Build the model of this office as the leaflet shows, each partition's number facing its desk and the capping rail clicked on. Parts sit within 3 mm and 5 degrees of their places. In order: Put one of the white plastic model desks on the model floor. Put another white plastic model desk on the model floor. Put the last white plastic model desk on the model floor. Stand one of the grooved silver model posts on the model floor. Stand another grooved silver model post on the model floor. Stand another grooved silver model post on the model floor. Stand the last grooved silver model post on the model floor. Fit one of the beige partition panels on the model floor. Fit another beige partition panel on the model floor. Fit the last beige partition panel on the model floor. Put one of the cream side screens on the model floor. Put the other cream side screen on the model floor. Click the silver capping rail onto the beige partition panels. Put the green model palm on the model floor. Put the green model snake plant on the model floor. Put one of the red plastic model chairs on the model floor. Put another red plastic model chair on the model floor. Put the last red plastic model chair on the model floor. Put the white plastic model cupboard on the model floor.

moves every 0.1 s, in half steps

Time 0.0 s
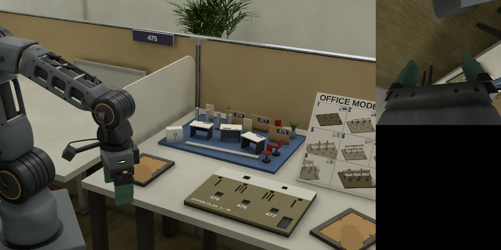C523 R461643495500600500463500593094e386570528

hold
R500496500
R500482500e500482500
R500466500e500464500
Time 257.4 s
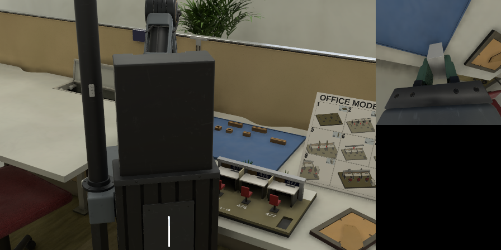C523 R483679683500599488504488401028e479567635

R520422473500516500500
R530426461500518500500
R541440446500522500500
R553452435500526500500
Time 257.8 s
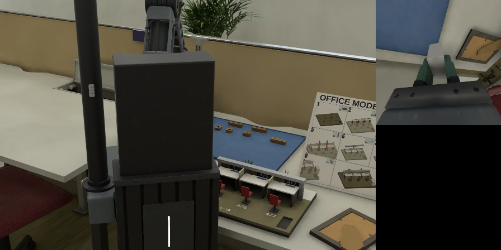C523 R490665674498599489490489401028e481558622

R564466422500532500500
R570476410501536498500
R575486401501540498500
R578492399501542498500
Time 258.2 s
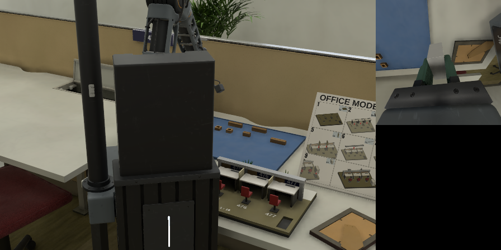C523 R505660655496599491464490407028e484551606

R578498399501548498500
R574502398501552498500
R573502396501554496500
R574500392501558496500
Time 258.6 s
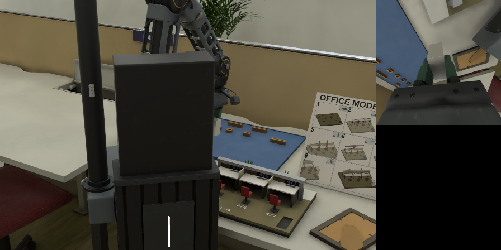C523 R520660634494600495432492427028e485549595

R571500393499562496500
R570500392499566496500
R568500392499566496500
R568502390499564496500
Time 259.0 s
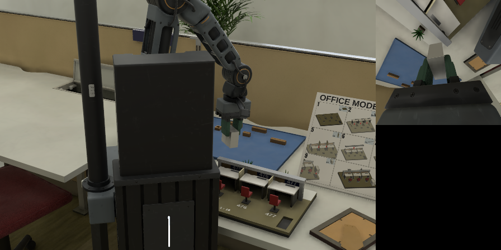C523 R534660612494600499406494465028e486548588

R566504389497560497500
R565506387497556497500
R565506382497552497500
R564504378497548497500
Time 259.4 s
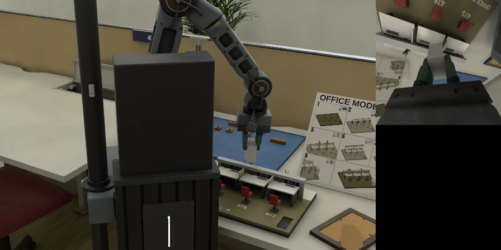C523 R548661588495600500400495505028e492549584

R560506377499542497500
R555508379499538497500
R550516388497536497500
R549524398496532499500
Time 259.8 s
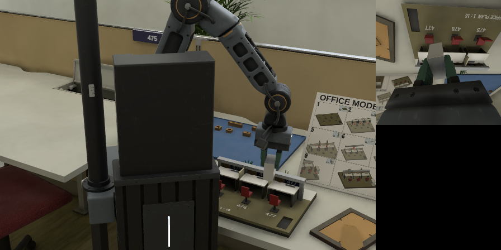C523 R559664564497600501405497532028e502552577

R543536409496528499500
R535548421499524497500
R525560439499518497500
R520570452498514499500
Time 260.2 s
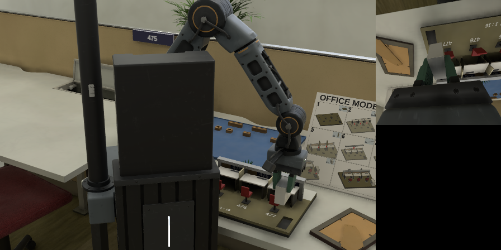C523 R565674549497600501411497546028e514558569

R515572469498510499500
R508568482498508499500
R505552491
R502534494
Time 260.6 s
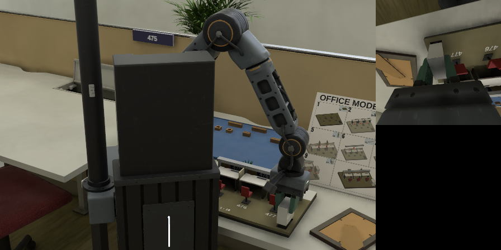C523 R567686545497600500414498550028e523566563

R501516498
hold
hold
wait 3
R497500501
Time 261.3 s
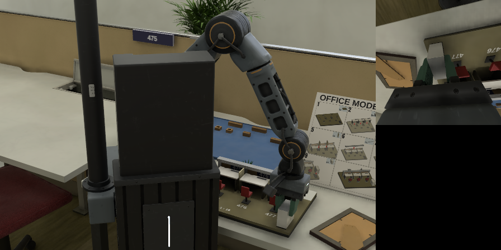C523 R567688545498600500414498550028e524567563

R497504501
R497508501
R499510502
R499510502
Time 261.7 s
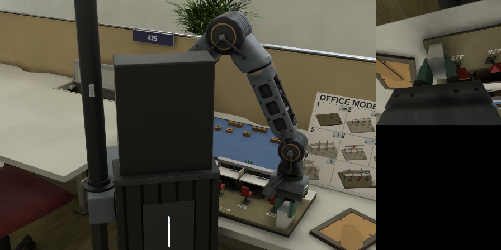C523 R566689546498600500414498550028e525568563

R499510502
R500508500
R500506500
hold
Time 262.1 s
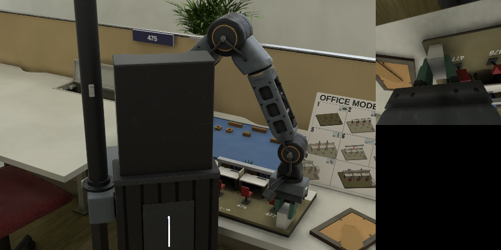C523 R566690546498600500414498550028e526569562

hold
R500500500500500500500
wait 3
R500500500500500500540
R500500500500500500540
R500500500500500500540
R500500500500500500540
R500500500500500500539
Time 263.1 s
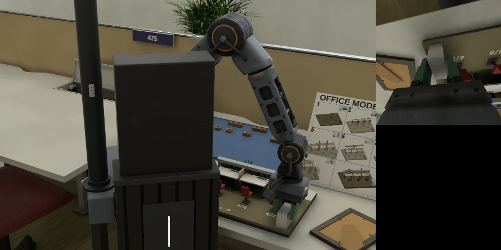C523 R566690546498600500414498550040e526568562

hold
hold
hold
hold
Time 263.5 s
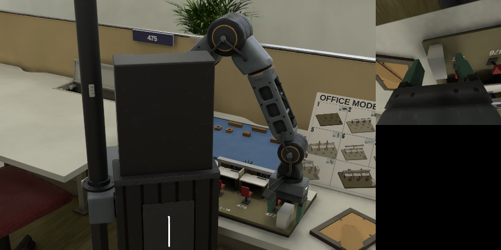C523 R566690546498600500414498550070e526568562

hold
R500496500
R500484500
R497468501
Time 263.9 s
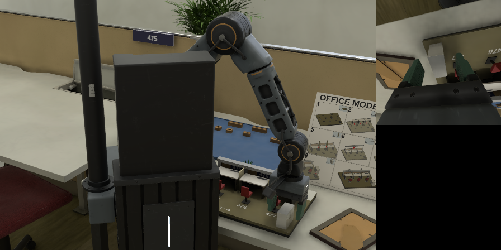C523 R567688546498600500414498550070e525568563

R496450501
R491436501
R482426503
R470424507
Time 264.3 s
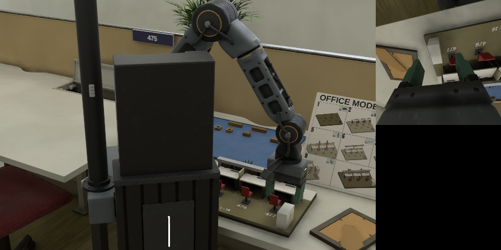C523 R564674546498600500414498550070e516560566

R460430512
R456444513
R459456509
R466468508
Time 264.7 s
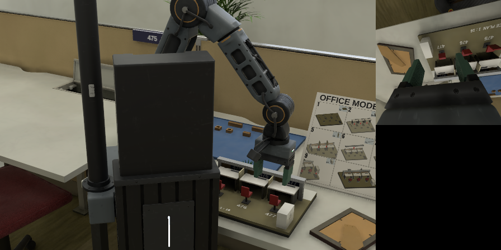C523 R555663548498600500414499550070e503553571

R475478506
R484486505
R491492503
hold
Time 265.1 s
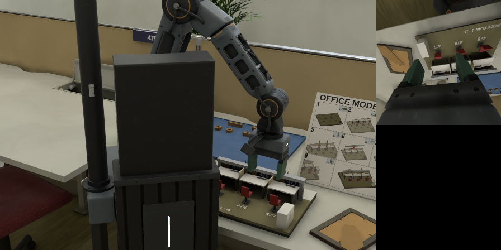C523 R552660549498600500414498550070e498551573

hold
hold
hold
hold
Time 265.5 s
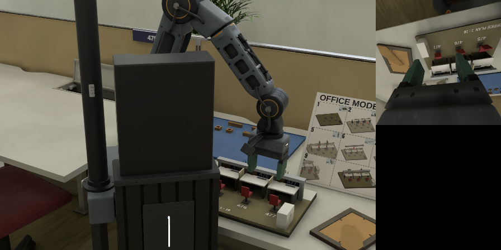C523 R552660549498600500414498550070e498551573

hold
hold
hold
hold
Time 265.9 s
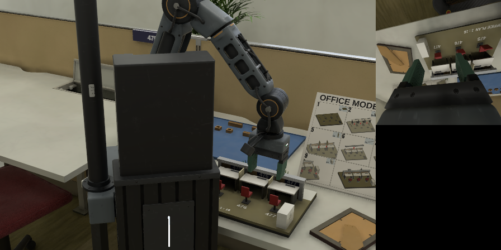C523 R552660549498600500414498550070e498551573

done
